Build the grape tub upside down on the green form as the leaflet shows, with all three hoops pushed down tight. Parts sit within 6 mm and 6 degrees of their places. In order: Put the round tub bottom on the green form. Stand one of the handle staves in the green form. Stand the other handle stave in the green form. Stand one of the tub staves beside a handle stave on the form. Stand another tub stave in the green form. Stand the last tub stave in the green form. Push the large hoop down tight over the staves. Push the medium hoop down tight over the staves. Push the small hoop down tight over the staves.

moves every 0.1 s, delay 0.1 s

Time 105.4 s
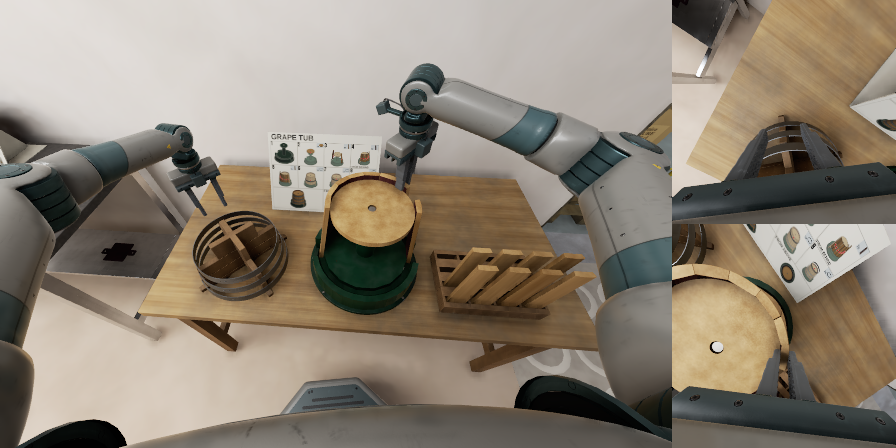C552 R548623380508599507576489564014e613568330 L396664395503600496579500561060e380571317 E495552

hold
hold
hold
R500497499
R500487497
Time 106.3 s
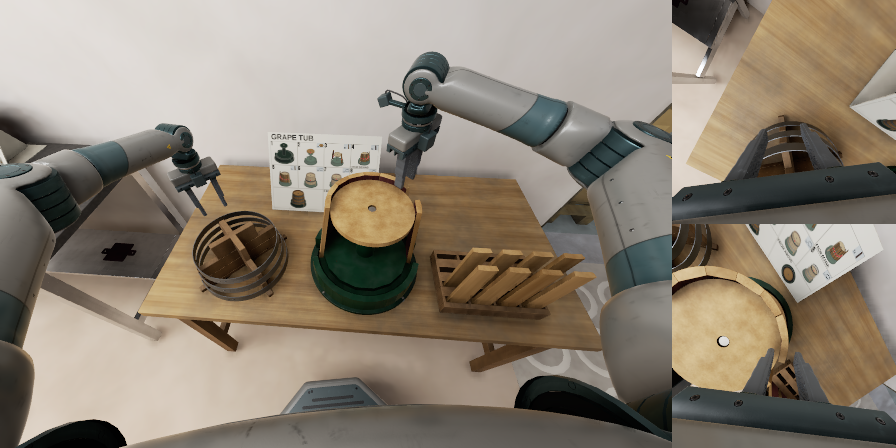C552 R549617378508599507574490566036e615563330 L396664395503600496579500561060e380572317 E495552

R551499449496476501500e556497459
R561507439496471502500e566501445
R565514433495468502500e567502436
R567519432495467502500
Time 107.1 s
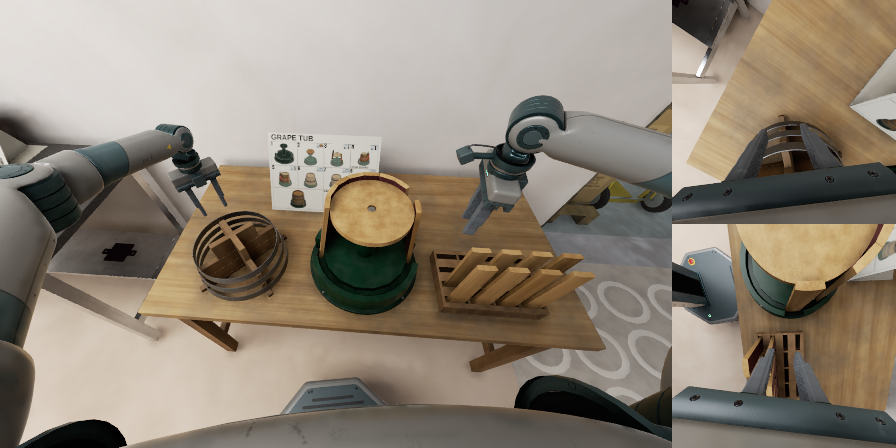C552 R584624343501600502523498597036e650561295 L396664396503600496579500561060e380572317 E495552

R524534473498487501500
R512534486
R505529493
R502518497
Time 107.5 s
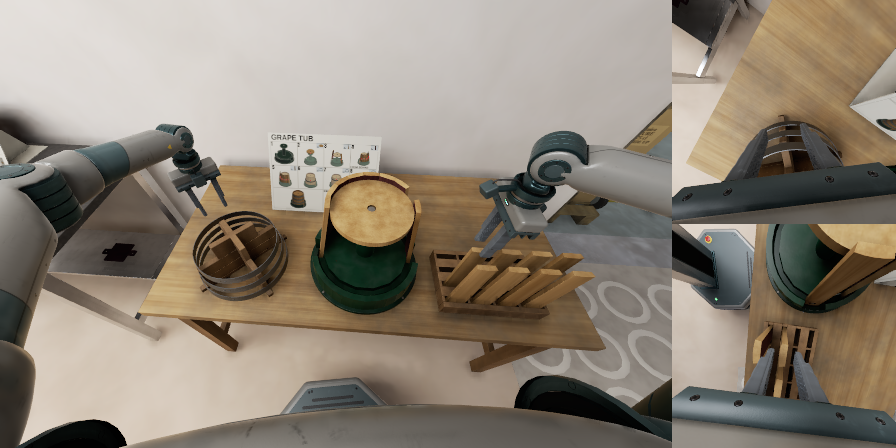C552 R592635335500600500509500600036e657561281 L396664396503600496579500561060e380572318 E495552

hold
R500502498
hold
hold
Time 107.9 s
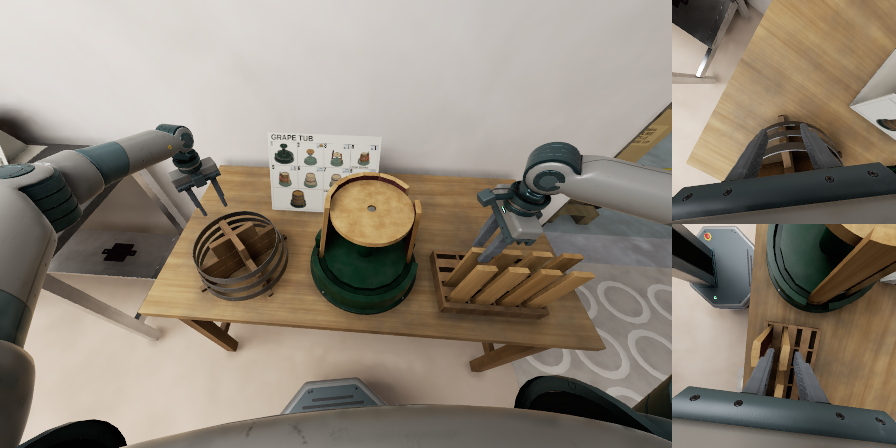C552 R592638334500600500508500600036e658563280 L396664396503600496579500561060e380572318 E495552

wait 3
R499499499
hold
R498499500
hold
hold
R500499499
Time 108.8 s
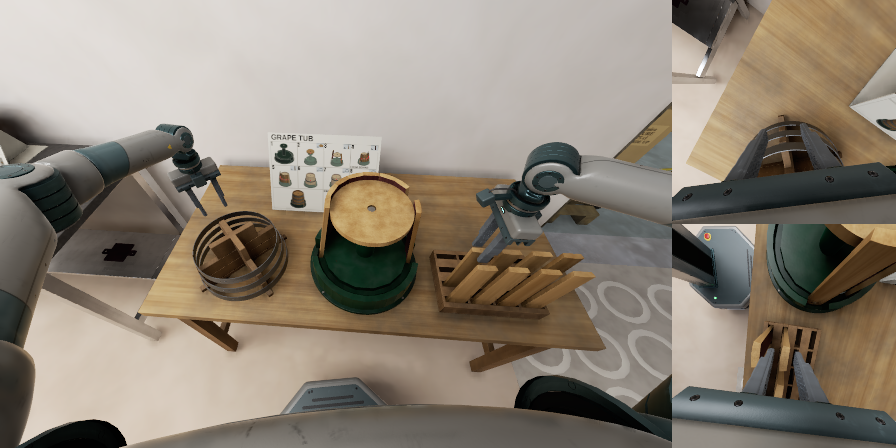C552 R592638334500600500508500600036e657563281 L396664396503600496579500561060e380572318 E495552

hold
hold
R500499499500500500464
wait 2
R499499499
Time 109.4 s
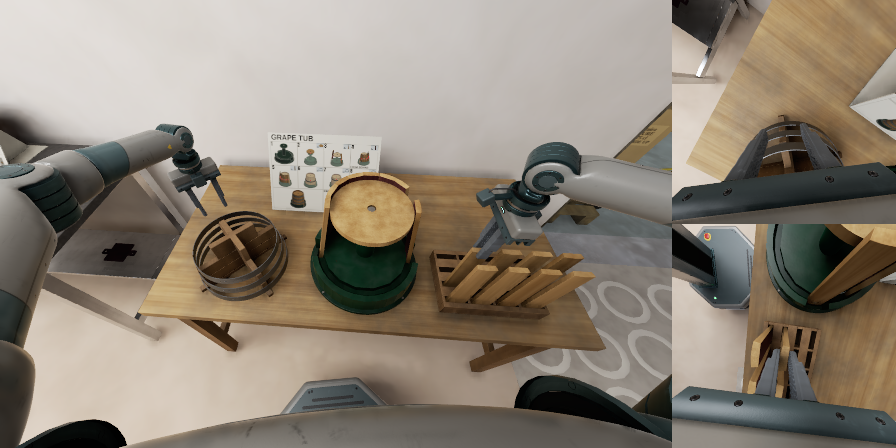C552 R592638334500600500508500600014e658563281 L396664396503600496579500561060e380572318 E495552

R499491499
R500477499
R500463500
R498453501
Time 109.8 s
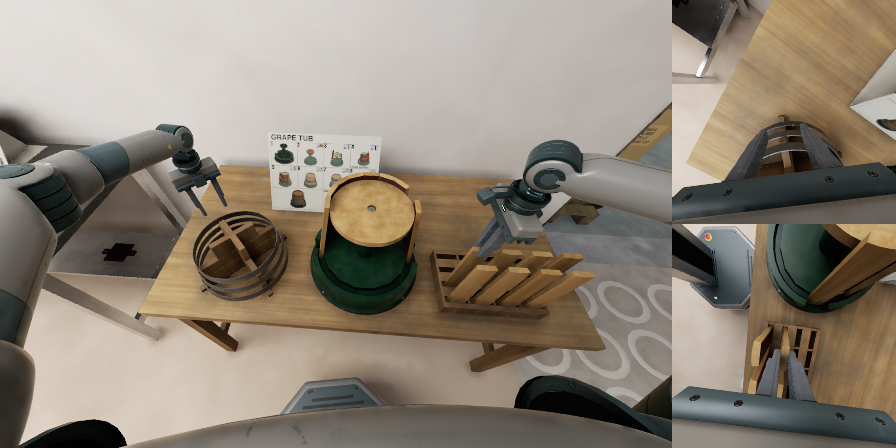C552 R592636334500600500508500600014e658562280 L396664396503600496579500561060e380572317 E495552

R493454508
R485462522
R477472536500495499500
R470479547500486499500
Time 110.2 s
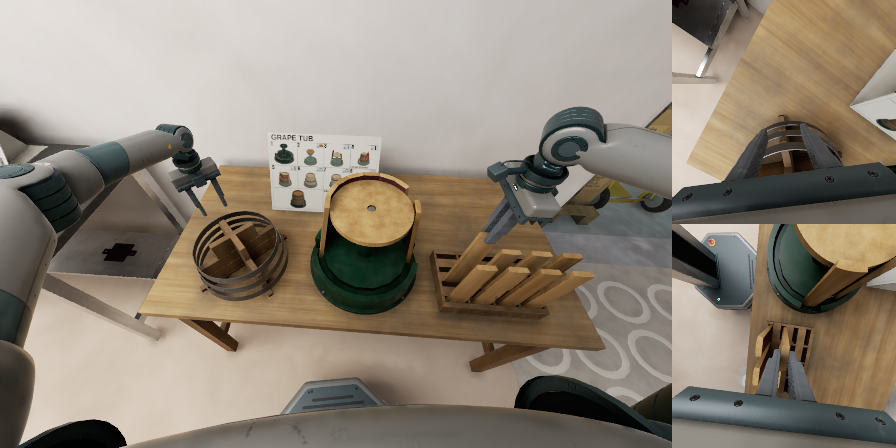C552 R590623337500600500508500600014e656559284 L396664396503600496579500561060e380572318 E495552

R470483547501474499500
R473487541501462499500
R478490534501455499500
R481492529501451498500
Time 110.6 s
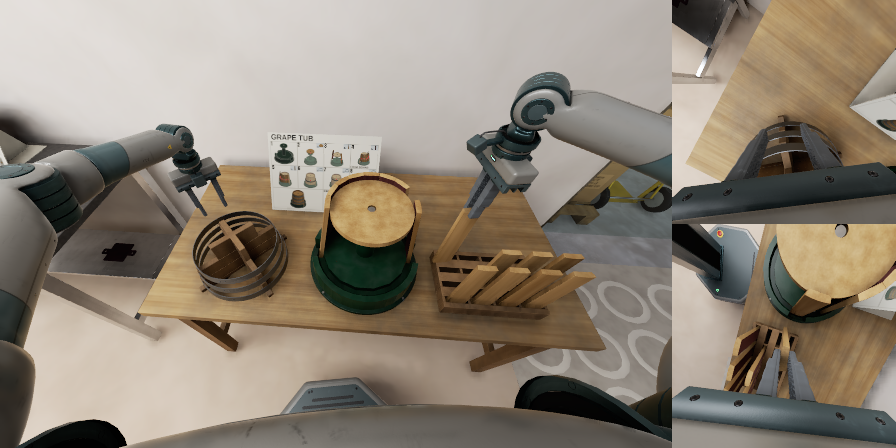C552 R582617351501600499485501599014e648560299 L396664396503600496579500561060e380572317 E495552

R483493527500449498500e477498529
R483494527500448498500e478496527
R483494528499448498500
R484494528499448498500
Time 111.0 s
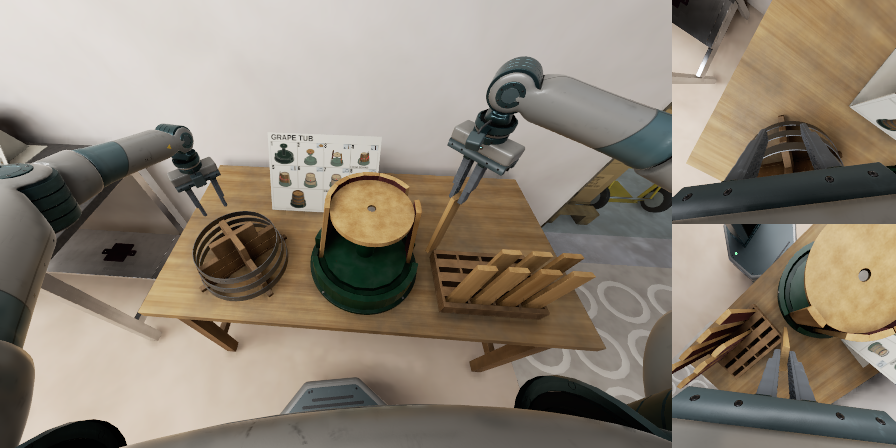C552 R576615361503600500435502576014e640560309 L396664396503600496579500561060e380572317 E495552

R482494526499448498500
R480496522499448498500
R476500516499449498500
R472504509499451499500
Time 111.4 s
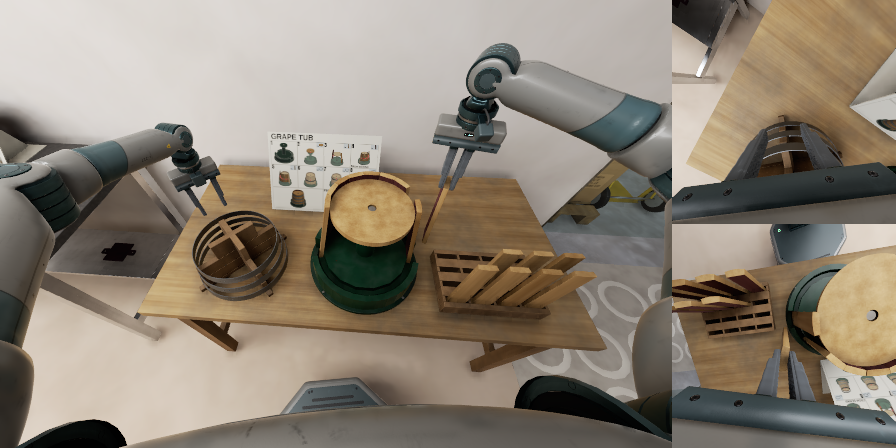C552 R571613370505600500404504529014e633558316 L396664396503600496579500561060e380571317 E495552

R473505504499457499500
R476505500499466500500
R483503499499477500500
hold
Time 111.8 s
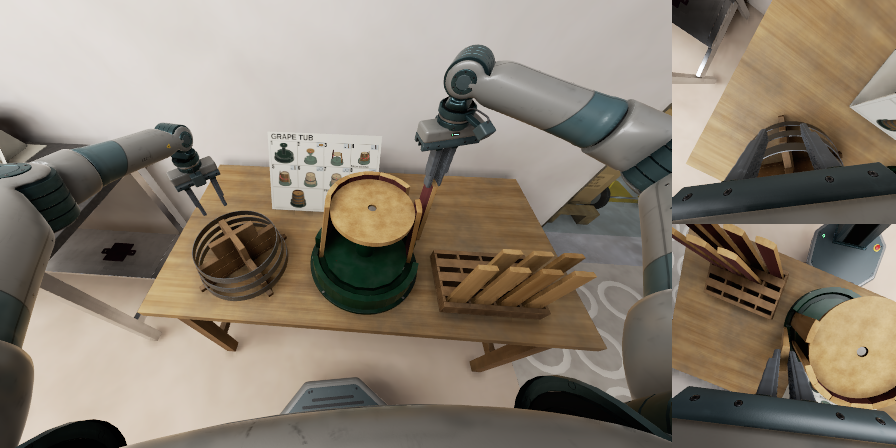C552 R563615373506600502402506480014e627559322 L396664395503600496579500561060e380571317 E495552

hold
R499499498500498500500
hold
hold
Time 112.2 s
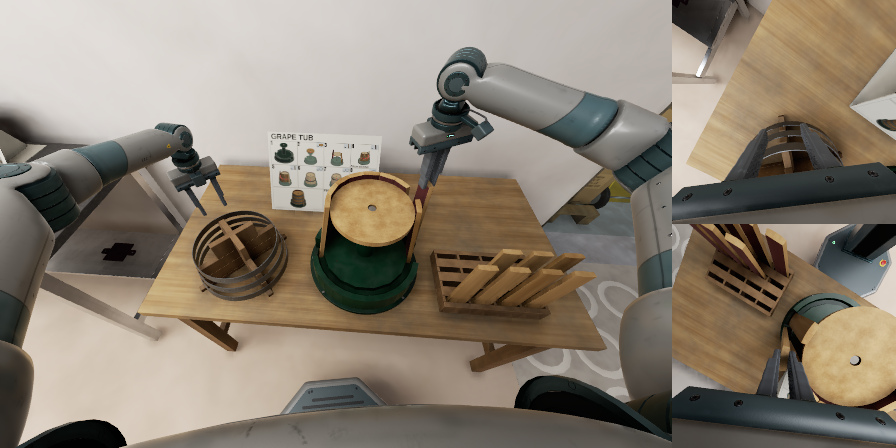C552 R561615373505600502405506470014e626560323 L396664395503600496579500561060e380571317 E495552

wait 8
R495500497
R490502496e492499506
R486505494500500499500
R486506494
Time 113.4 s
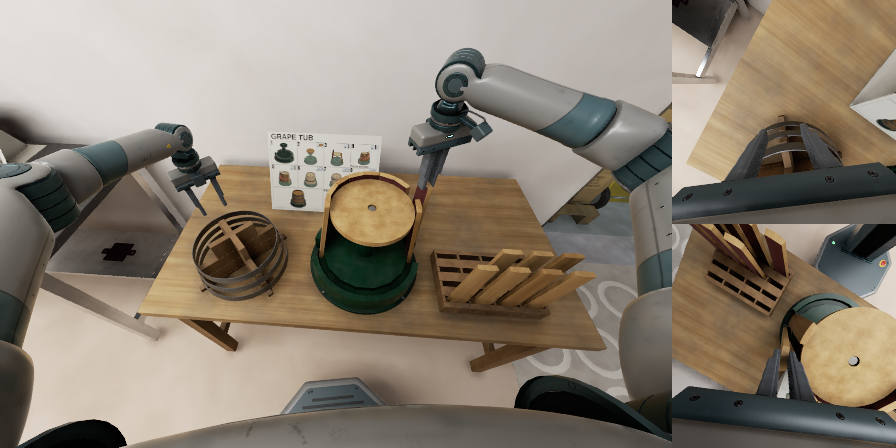C552 R559616372505600502405506469014e625560323 L396664395503600496579500561060e380571317 E495552

R489510495
R492513496501500499500
R493513496501500498500
R493511496501500498500
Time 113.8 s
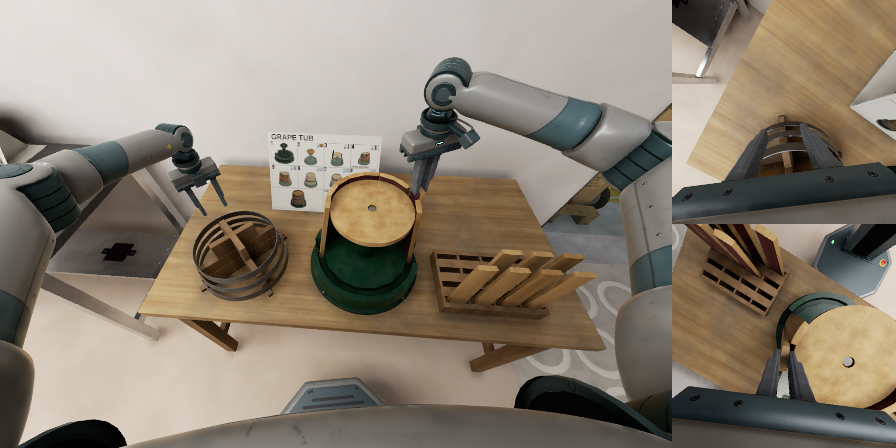C552 R556619371507600502405507470014e623561325 L396664395503600496579500561060e380572317 E495552

R493508496501500497500
R495506497
hold
hold
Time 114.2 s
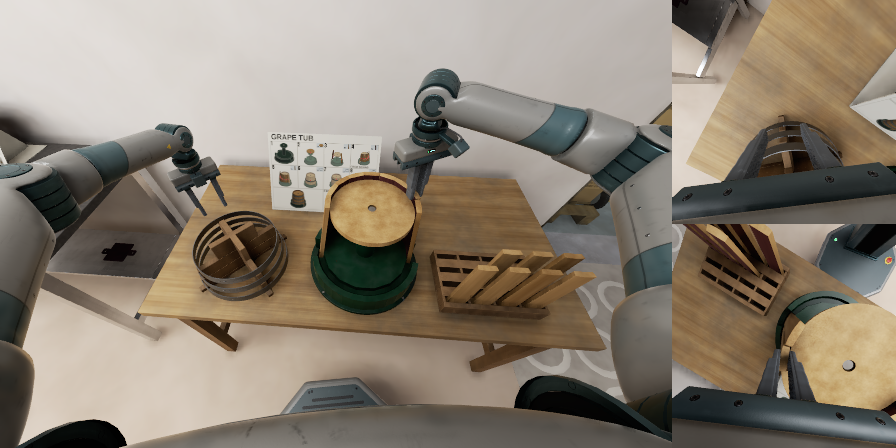C552 R553623370509600503405510470014e621563326 L396664395503600496579500561060e380572317 E495552

hold
hold
R500500499500500500522
hold
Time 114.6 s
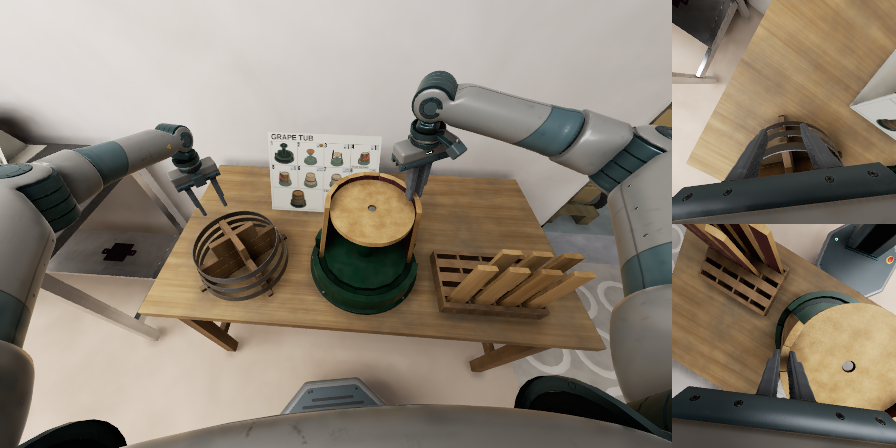C552 R553623370510599503405510470014e621563326 L396664395503600496579500561060e380572317 E495552

hold
hold
R499492498
R498480497
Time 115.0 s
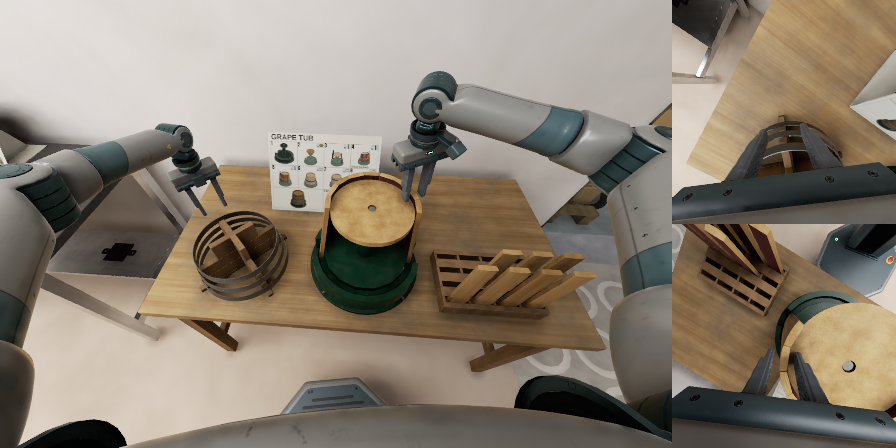C552 R553624370510599503405510470036e621563326 L396664396503600496579500561060e380572317 E495552

R501474492501506500500
R508476485501515501500
R518484475502527502500
R527492466503538503500
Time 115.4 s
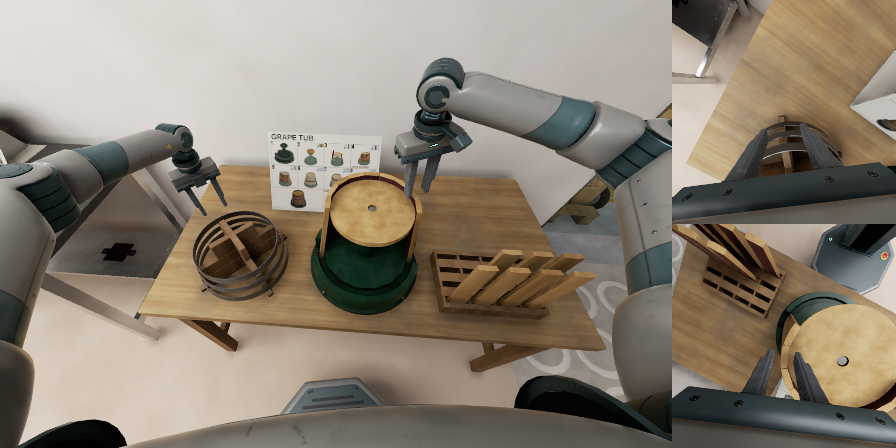C552 R554617367510599503403510478036e622560326 L396664395503600496579500561060e380572317 E495552

R533500459503546504500
R536504456503550504500
R537508455502552504500e542503459
R537510454502553503500
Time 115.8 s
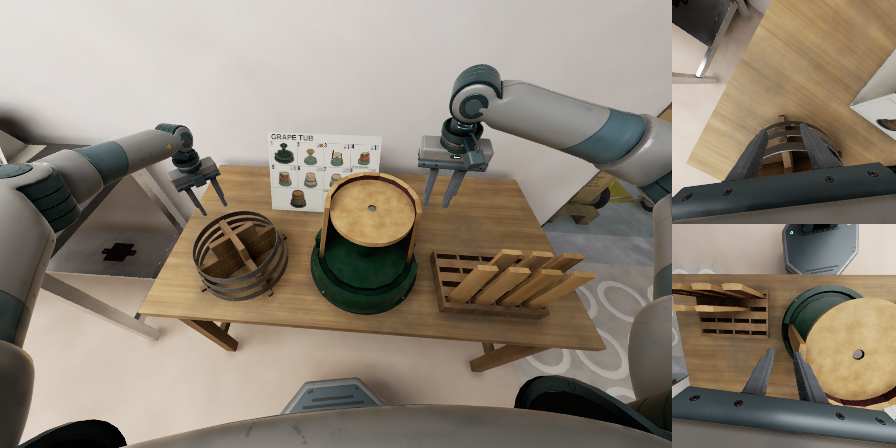C552 R564617355507600503404506527036e633561317 L396664396503600496579500561060e380572317 E495552

R537512454501553503500
R537513454501553503500
R538513454501553504500
R538514454500554504500
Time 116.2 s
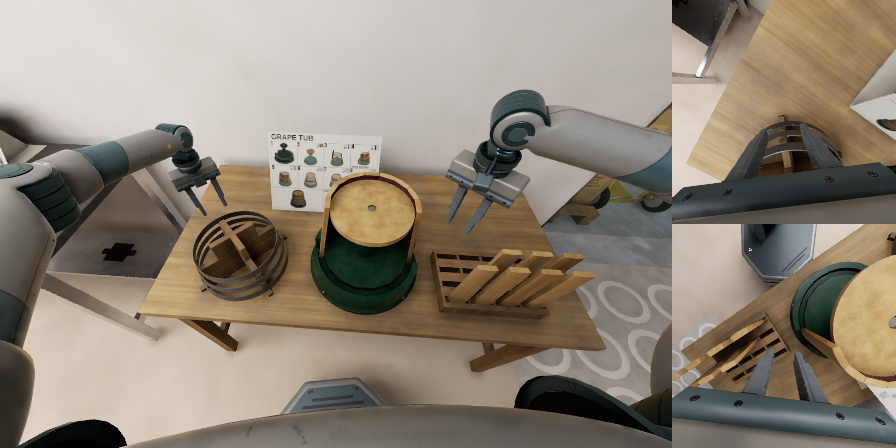C552 R576621341504600502435501576036e646562302 L396664396503600496579500561060e380572317 E495552

R537514455500552503500
R535515456499550503500
R529520463499542502500
R520529473499531502500
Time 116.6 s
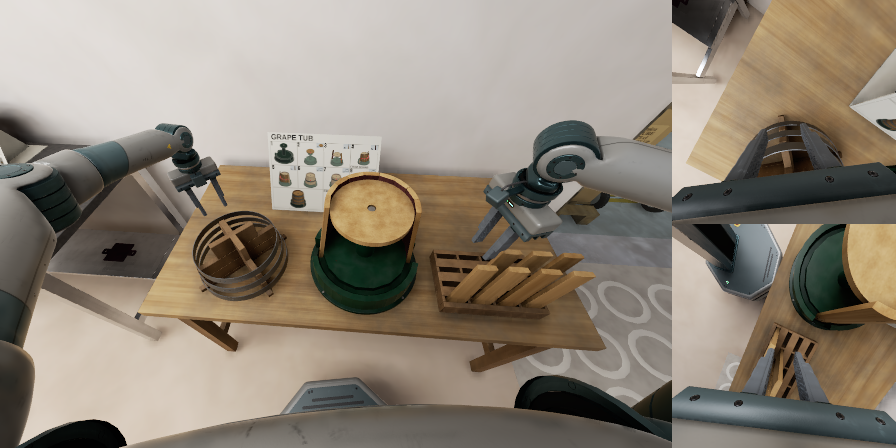C552 R587626327501600501486499599036e657561283 L396664396503600496579500561060e380572318 E495552

R511533484499518501500
R505531492500509500500
R502523496
R500513498
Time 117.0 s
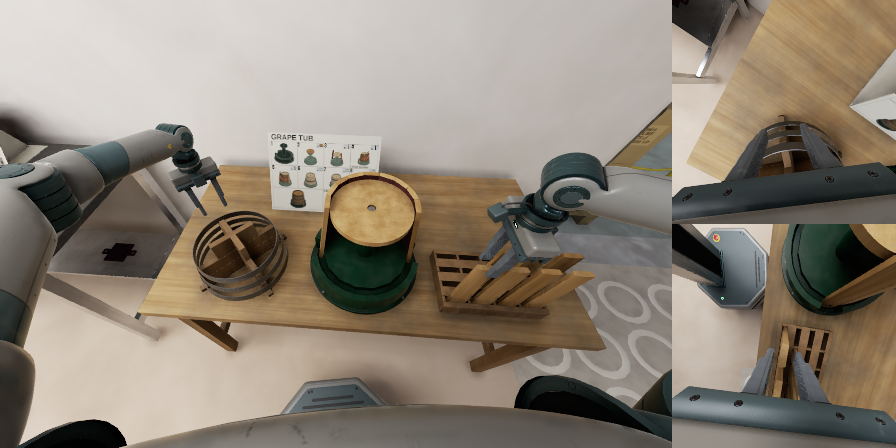C552 R591636322500600500508500600036e660561274 L396664396503600496579500561060e380572318 E495552

hold
hold
hold
hold
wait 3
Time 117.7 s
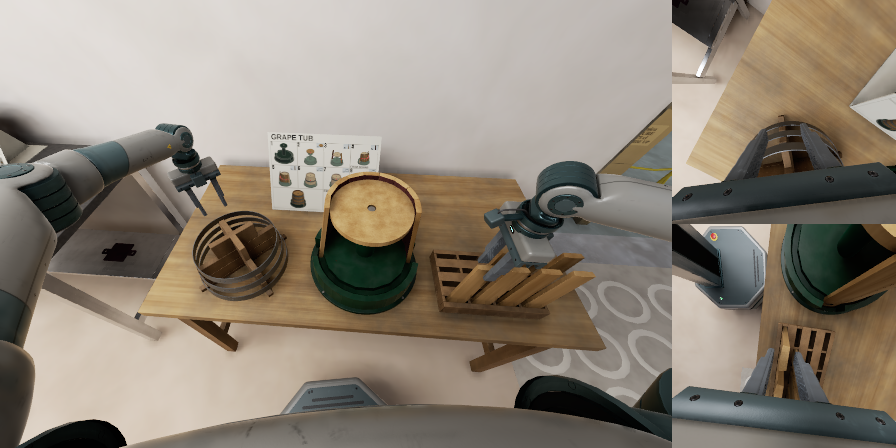C552 R591638322500600500508500600036e660562273 L396664396503600496579500561060e380572318 E495552

hold
R499499499500500500464
hold
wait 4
R500491500
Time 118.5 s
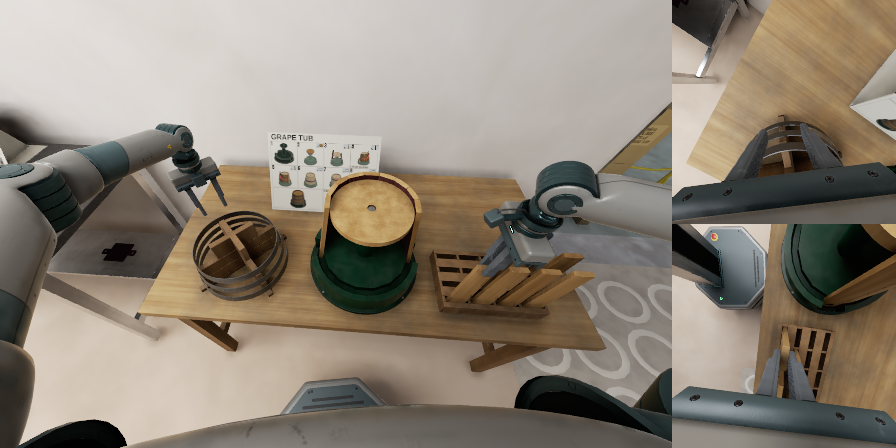C552 R591638322500600500508500600014e660562273 L396664396503600496579500561060e380572318 E495552

R499477500
R498463500
R496454499
R487455498e495491515
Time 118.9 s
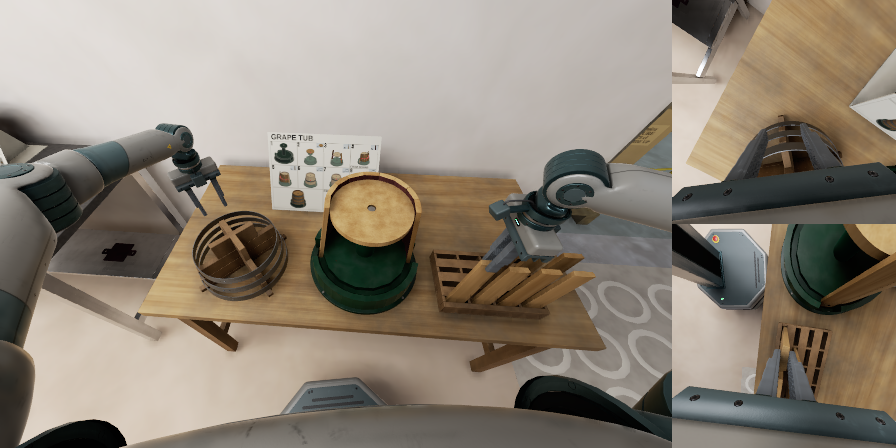C552 R591631322500600500508500600014e660561273 L396664396503600496579500561060e380572318 E495552

R473465498e488497530
R455475498e479503549
R439483499e468508566
R427485497499503500500
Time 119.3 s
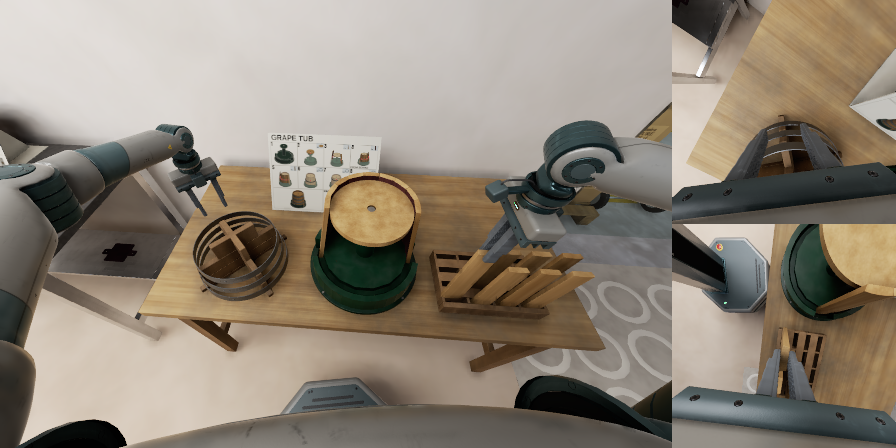C552 R582621322500600501508499600014e658559281 L396664396503600496579500561060e380572318 E495552

R419485492498507500500
R415485487497513499500
R412484482497520499500
R410486480496525499500
